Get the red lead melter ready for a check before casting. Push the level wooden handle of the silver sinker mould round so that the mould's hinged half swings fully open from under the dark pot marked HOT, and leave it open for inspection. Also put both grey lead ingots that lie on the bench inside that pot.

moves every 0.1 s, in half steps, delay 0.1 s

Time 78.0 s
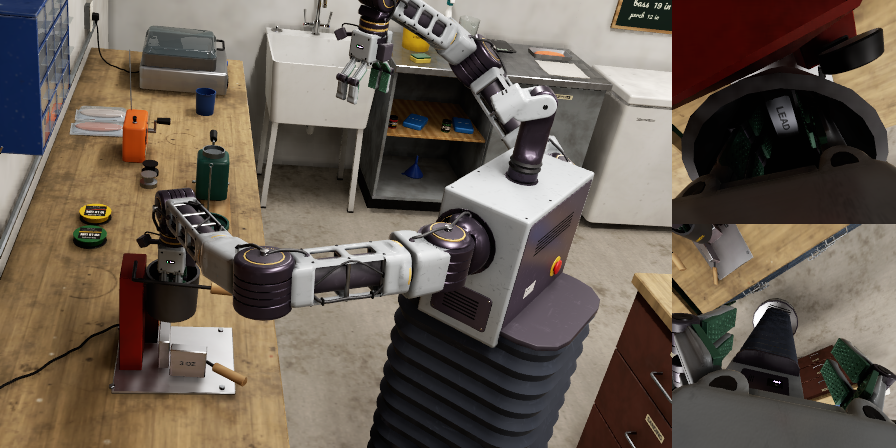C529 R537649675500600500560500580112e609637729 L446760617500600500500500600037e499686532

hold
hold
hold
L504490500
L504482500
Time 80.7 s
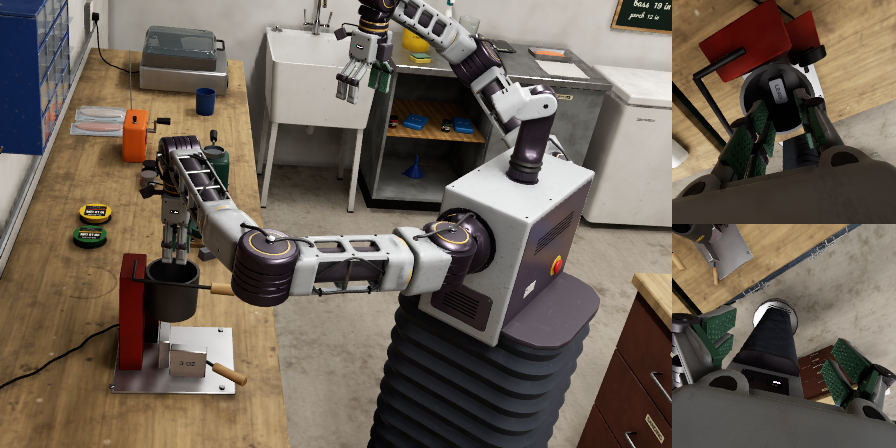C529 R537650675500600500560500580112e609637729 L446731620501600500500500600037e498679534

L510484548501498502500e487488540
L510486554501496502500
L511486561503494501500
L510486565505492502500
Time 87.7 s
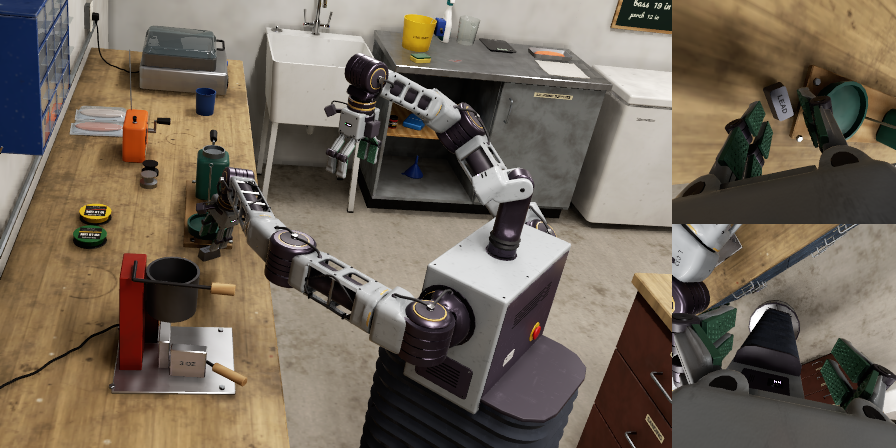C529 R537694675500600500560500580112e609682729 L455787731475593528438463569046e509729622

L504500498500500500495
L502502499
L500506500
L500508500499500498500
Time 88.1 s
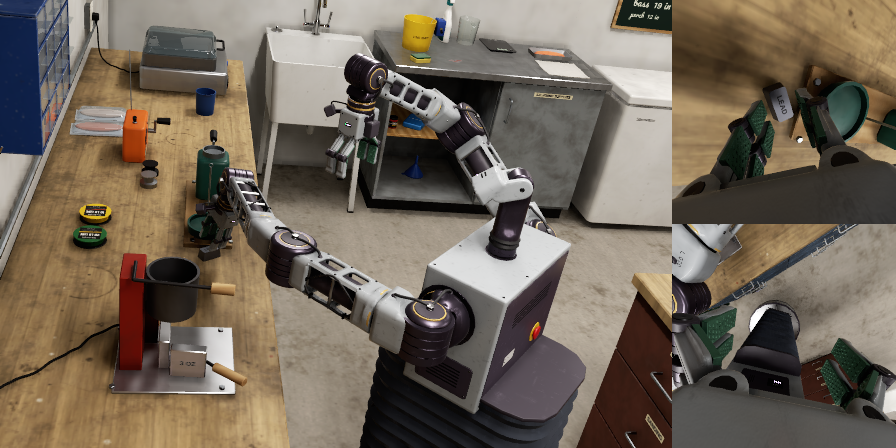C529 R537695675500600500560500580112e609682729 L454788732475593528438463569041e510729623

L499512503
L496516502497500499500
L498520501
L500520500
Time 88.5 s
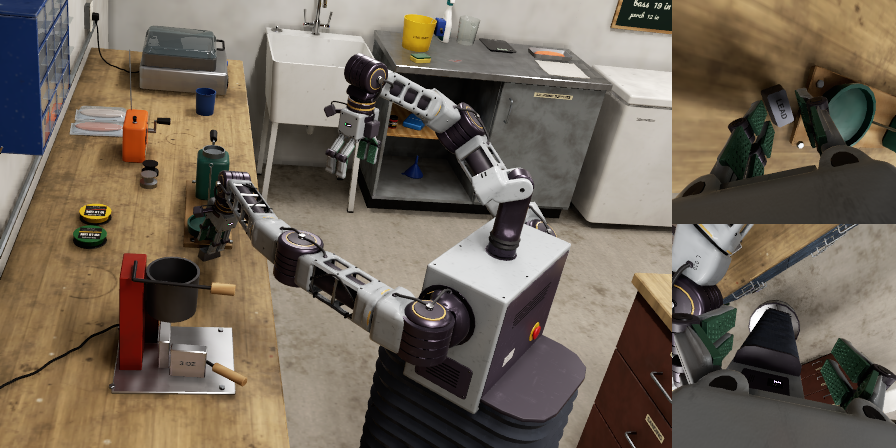C529 R537695675500600500560500580112e609682729 L453791733477593527438464570041e514732627

L501520497
L502518495
L504514494500498500500
L506512493
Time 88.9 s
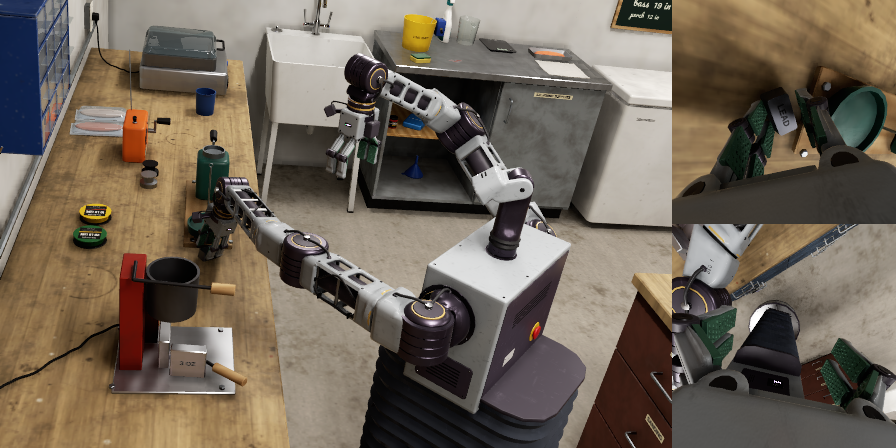C529 R537695675500600500560500580112e609682729 L452797733477594526438465570041e517735631

L507508495
L504504494
hold
R502498499
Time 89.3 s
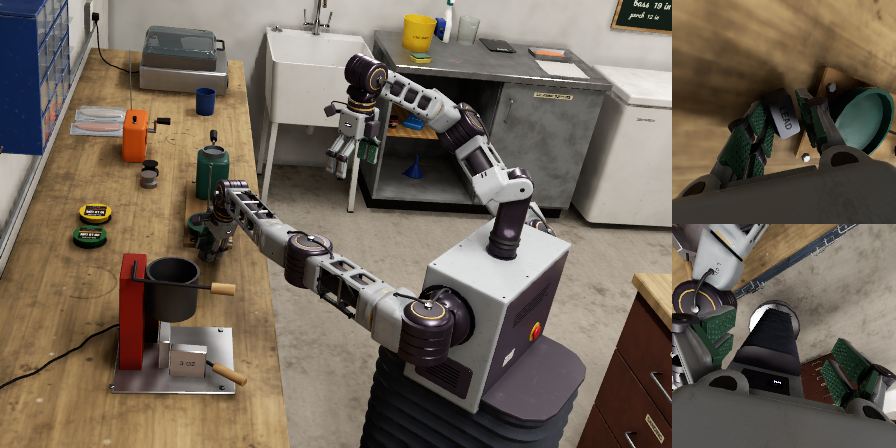C529 R537695675500600500560500580112e609682729 L453799734477594526437465570041e520736633

hold
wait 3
L505496491500500500475
hold
hold
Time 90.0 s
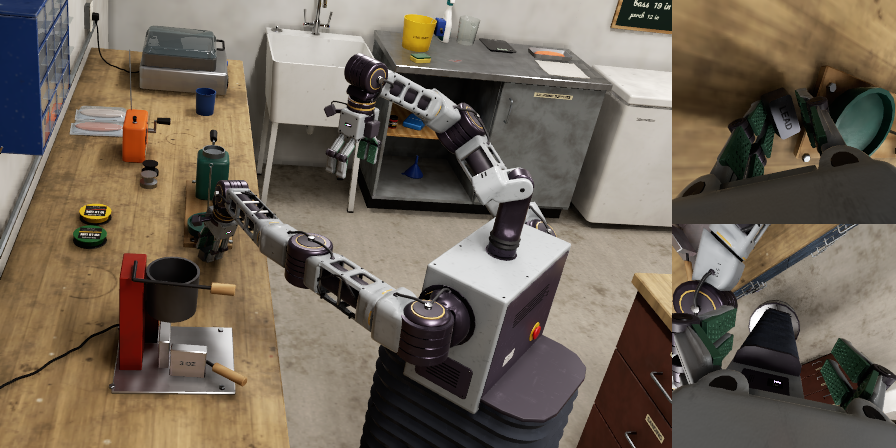C529 R537695675500600500560500580112e609682729 L452799734477594526437465570040e520736633

L506498493
hold
hold
L506496493
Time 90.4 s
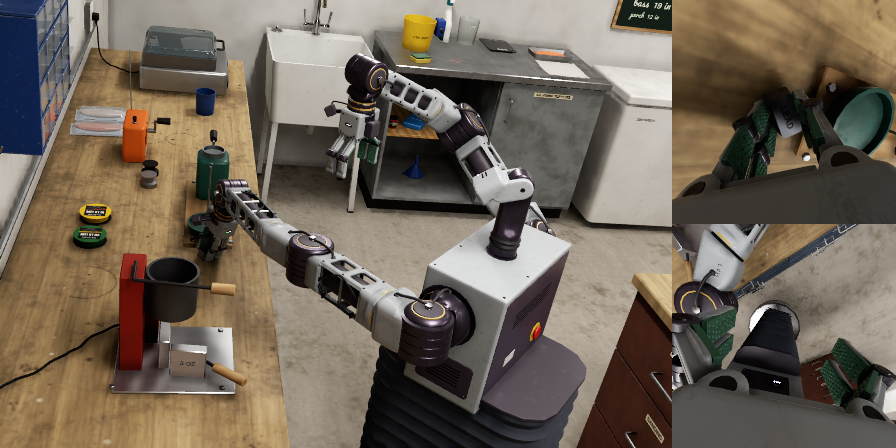C529 R538695675500600500560500580112e609682729 L453798734477594526437466570033e520736634

L507492491
L509488490
L510484487
L510478487
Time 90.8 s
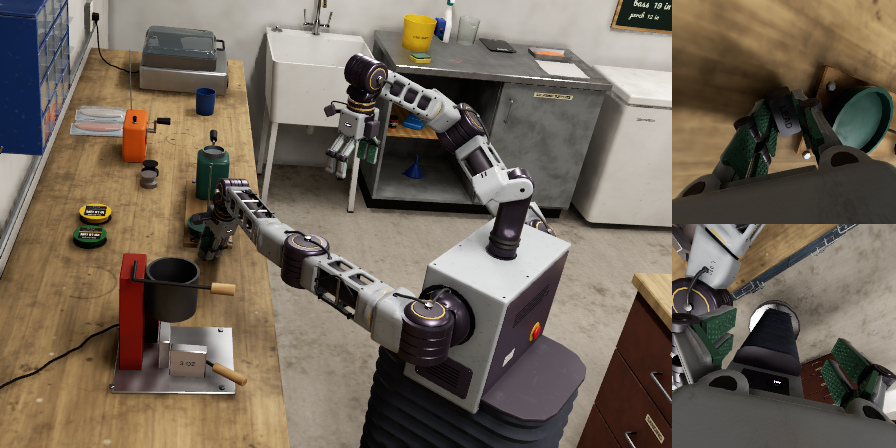C529 R537695675500600500560500580112e609682729 L453798733477594525437466570031e517735630

L508472488
L509476490
L509480492
L506486493
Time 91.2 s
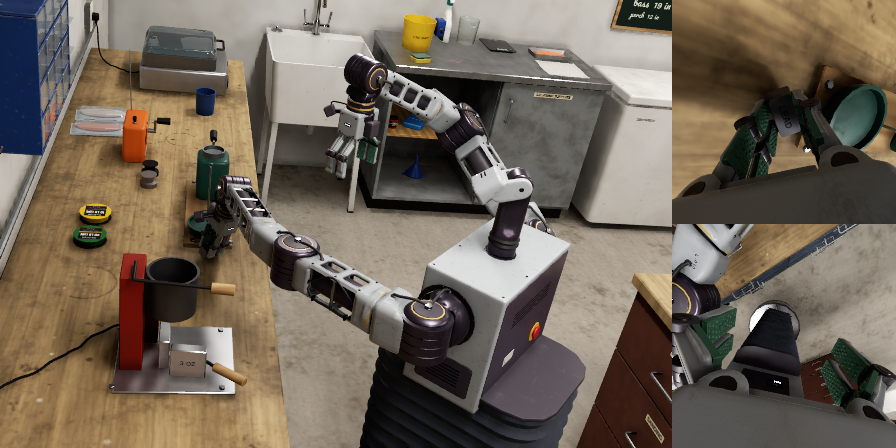C529 R537695675500600500560500580112e609682729 L454795732477594526437465570030e512733625

hold
hold
hold
L505492496
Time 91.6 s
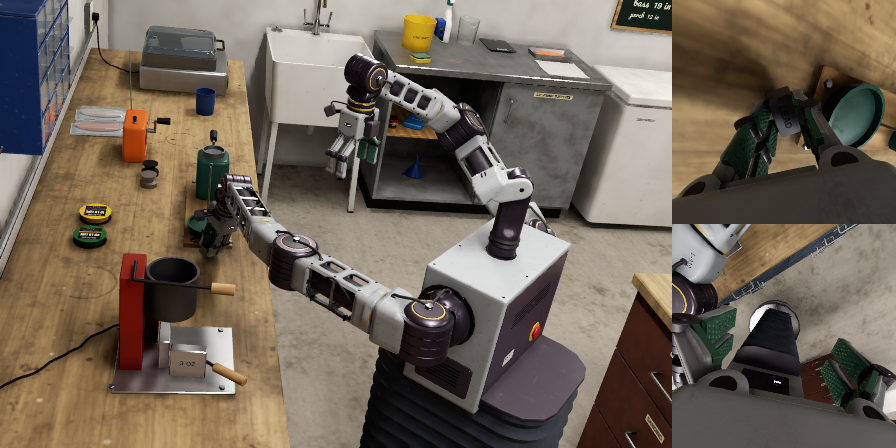C529 R537695675500600500560500580112e609682729 L454793731477594526437465570030e511733624

R503490497e494504501 L505486496e508494509
R503480497e496486500 L505476496e508482509
R503468497e498470501 L503464497e508472509
R504456498e498462501 L504452494e508462509
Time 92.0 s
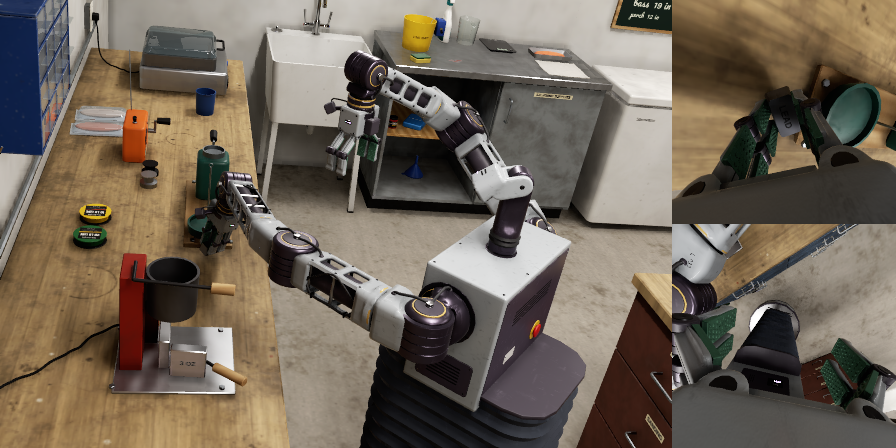C529 R537692675500600500560500580112e609681729 L455791731477594526437465570030e511730624

R504450498e497460497 L504444494e508458509
R503448497e496460495 L503442497e509460511
R503452497e495462498 L503448497e509464511
R502456499e496462500 L505454496e509464511
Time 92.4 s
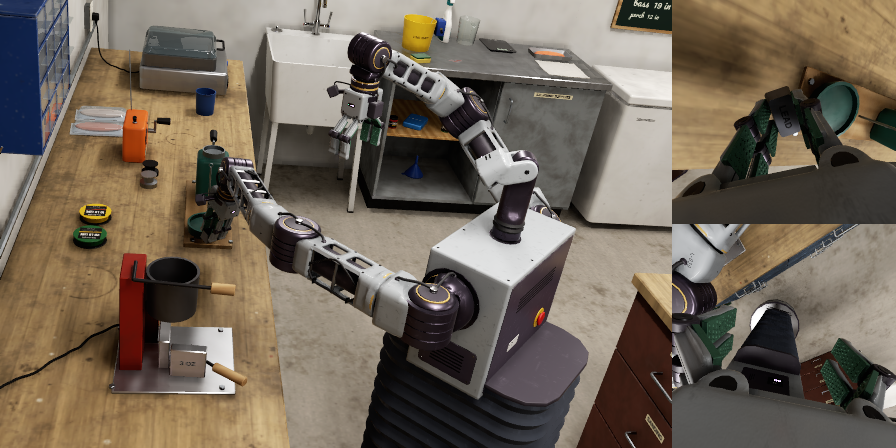C529 R537681675500600500560500580112e609672728 L455780731477594526437465570030e511721624

R502458499e496462500 L505454496e509462511
R503458497e496462500 L503452497e509462511
R503456497e496462500 L503450497e509462511
R503458497e496464502 L505456496e509464511
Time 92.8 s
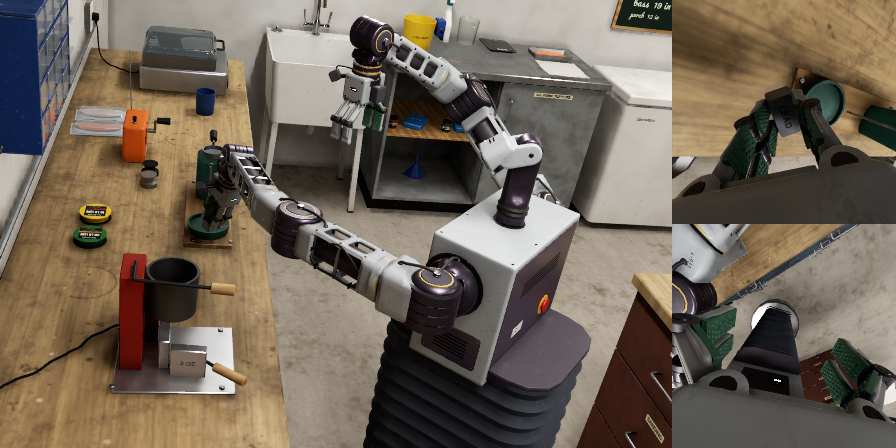C529 R537672675500600500560500580112e609662728 L454771731477594526437465570030e511712624

R504458498e496464502 L505456496e509464511
R504456498e496462500 L504452494e509464511
R502456499e496462500 L505452496e509464511
R503458497e496462500 L505454496e509464511
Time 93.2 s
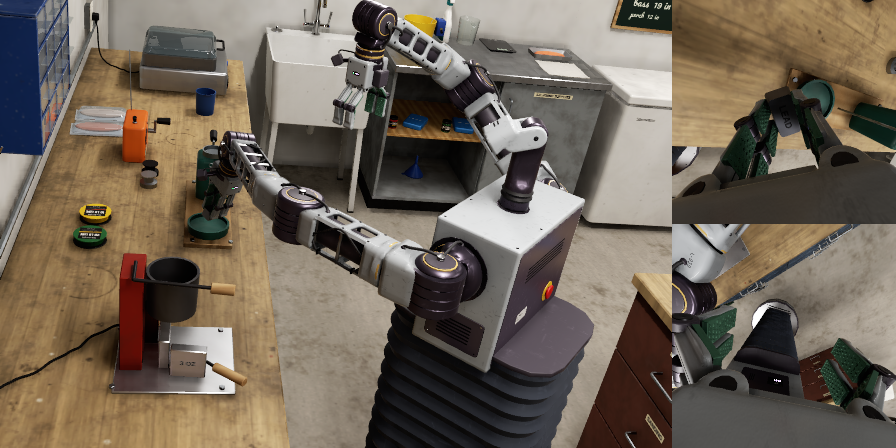C529 R537664675500600500560500580112e609653728 L455763731477594526437465570030e511703624

R503460497e496464500 L505454496e509464511
R503460497e496464500 L504454494e509464511
R504462498e496466502 L505458496e510466513
R504470498e498470505 L505466496e512470512
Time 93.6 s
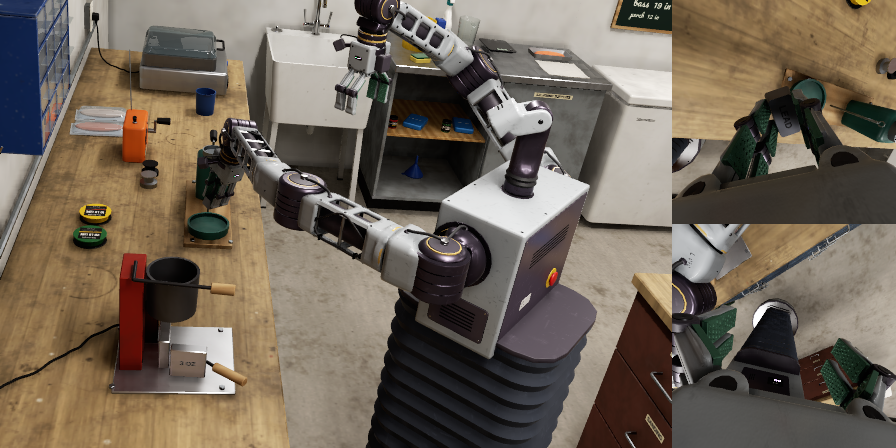C529 R537655675500600500560500580112e609645728 L455753731477594526437465570030e511694624

R504482498e495482504 L505480496e512484512
hold
hold
hold
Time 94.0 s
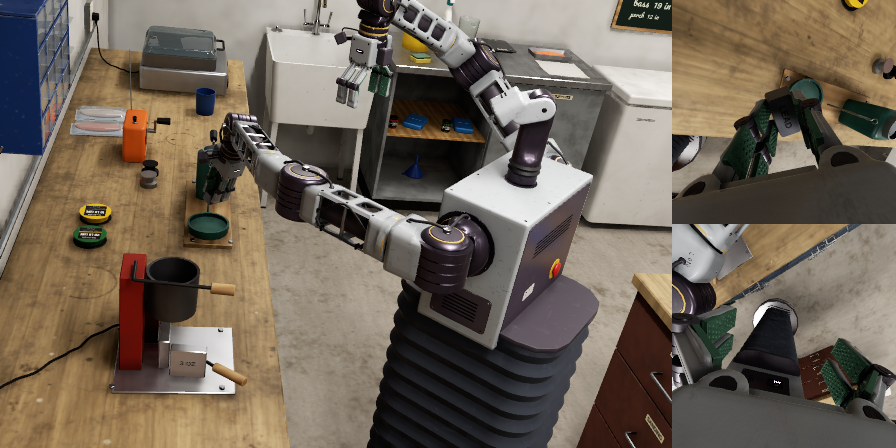C529 R537652675500600500560500580112e609640729 L455751731477594526437465570030e511689624

hold
hold
L503486492
R503496497 L504484490
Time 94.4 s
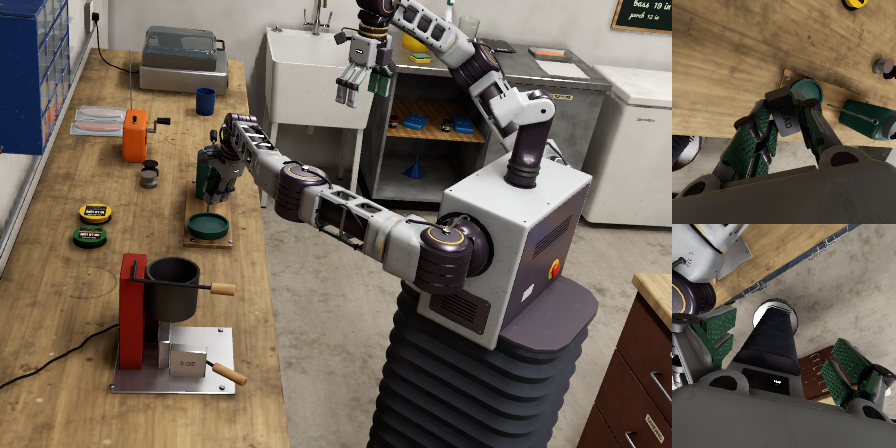C529 R537652675500600500560500580112e609640729 L455751731477594526437465570030e511689624

L505482485500498500500
L507478482499494498500
L508474477499494498500
L506472473499494498500
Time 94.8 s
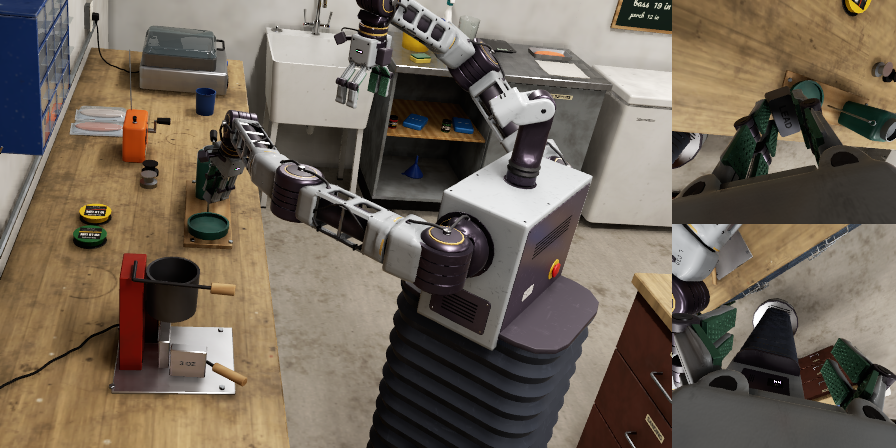C529 R537652675500600500560500580112e609640729 L455748729477594525435466568030e509688621

L505468465498492496500
L505466461498490494500
L504466457498488494500
L504468453498488494500
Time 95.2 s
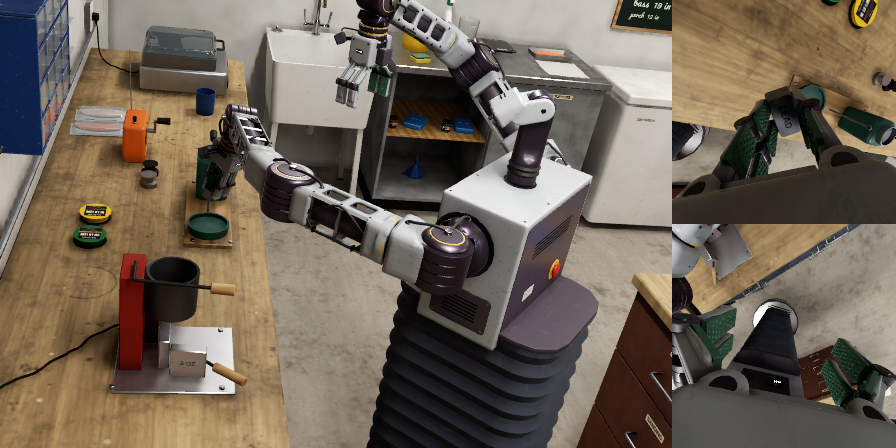C529 R537652675500600500560500580112e609640729 L455743722478595522430469564030e504685614

L502466449498488494500
L501462445498486494500e484482468
L499462442497486493500e486480467
L499464437497486493500e485484461
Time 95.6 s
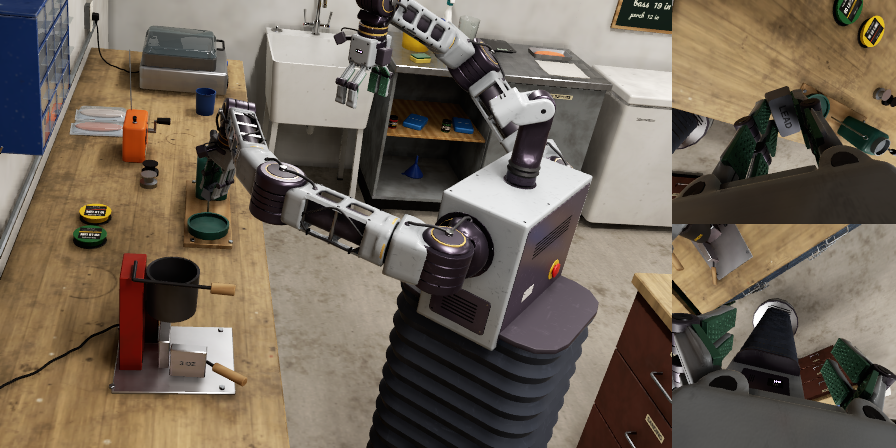C529 R537652675500600500560500580112e609640729 L455736711480596518423473557030e499681605

L500466433497484493500e485488459
L499470431497484493500e486492456
L498470429497484493500e488490455
L498470425497482493500e489488453
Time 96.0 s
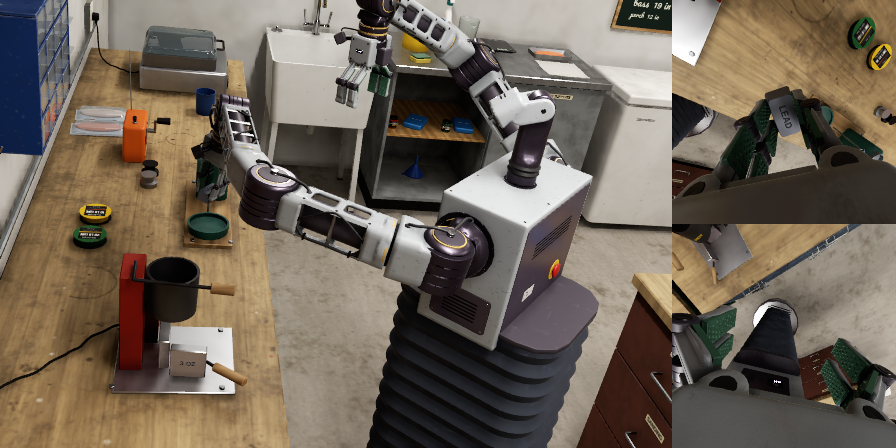C529 R537652675500600500560500580112e609640729 L454731696483597514415478548030e495678593

L499472422497482493500
L499472422497484493500
L500476424495484493500
L500478424495484493500
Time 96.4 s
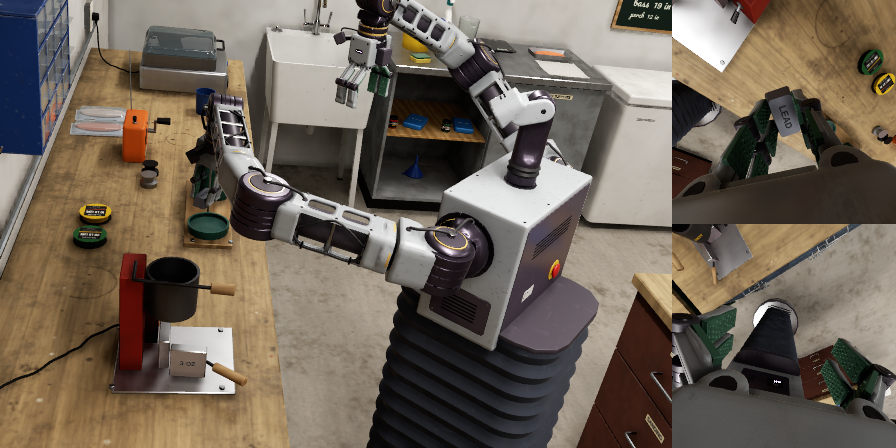C529 R537652675500600500560500580112e609640729 L453726682486598511409483539030e492675579

L498480423497484493500
L495482422497484493500e499494452
L496484424497484493500
L498484423497484493500
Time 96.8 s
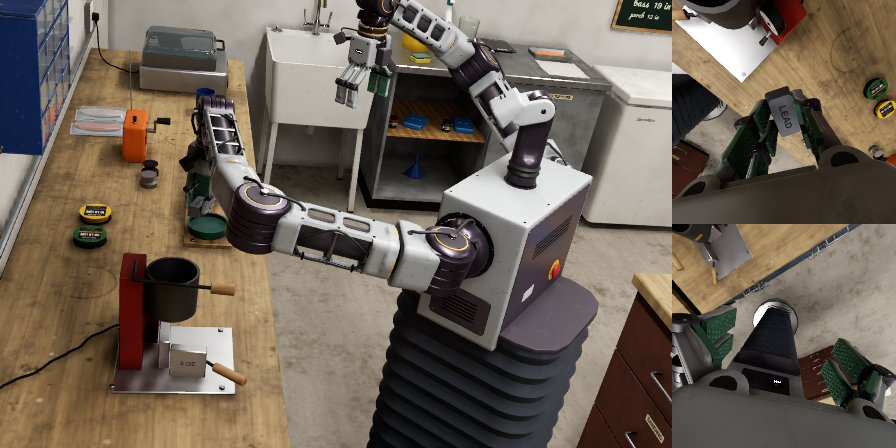C529 R537652675500600500560500580112e609640729 L452723663490599506404489527030e492675566

L495488422497484493500
L491492423495486493500
L491496428495488493500
L493498431498488494500
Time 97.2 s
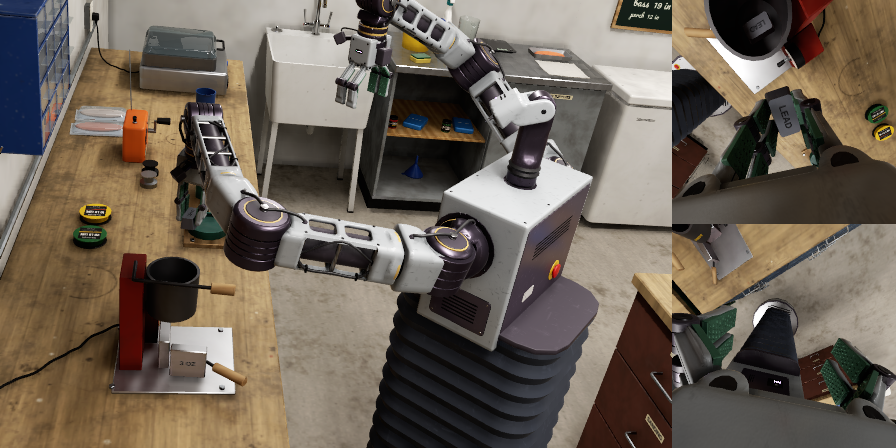C529 R537652675500600500560500580112e609640729 L449722646495600503401494516030e493675553

L494498435498488496500e508504462
L497500436497490497500e509498466
L498500440497492497500
L499502446498492496500
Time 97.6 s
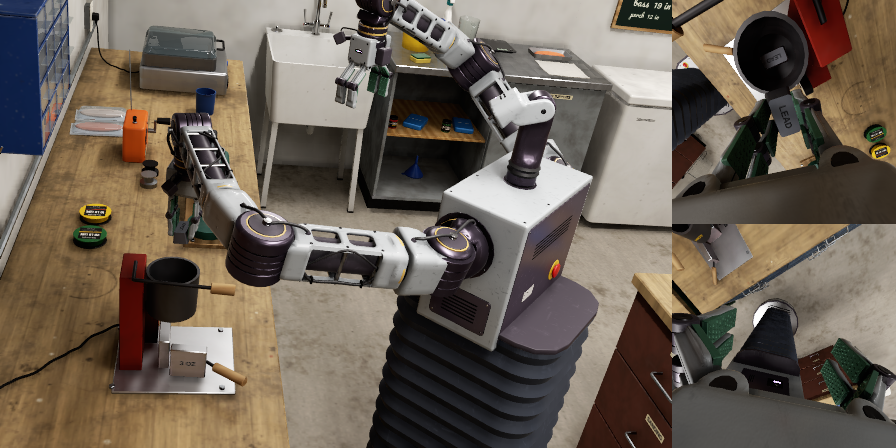C529 R537652675500600500560500580112e609640729 L447724632497600501400497508030e495676543

L498502455498494496500
L499506461498496496500
L501508467499496498500
L502508469
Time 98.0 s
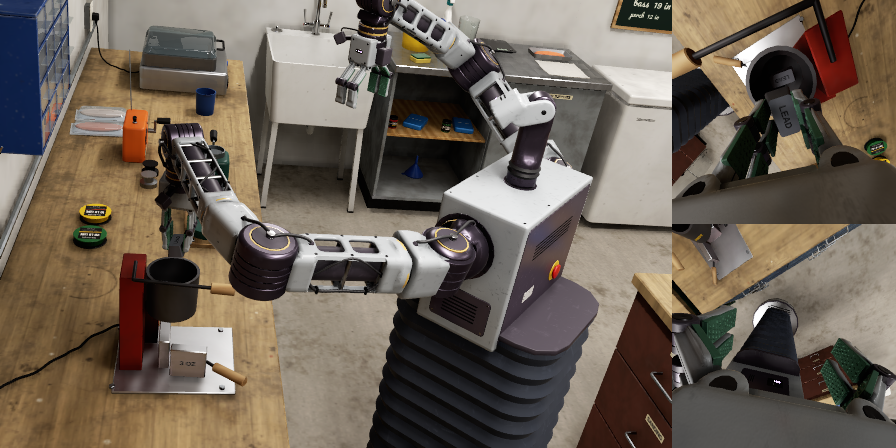C529 R537652675500600500560500580112e609640729 L446726622500600500400500504030e498678536

L501506476
L501504482
L502502488
L503500492
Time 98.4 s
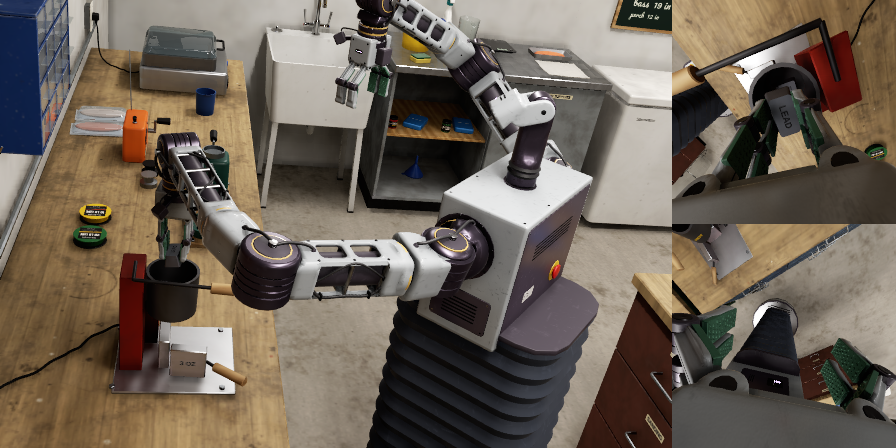C529 R537652675500600500560500580112e609640729 L446729617500600500400500503030e499680532

hold
hold
L504494500
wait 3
L503492503
L504492505
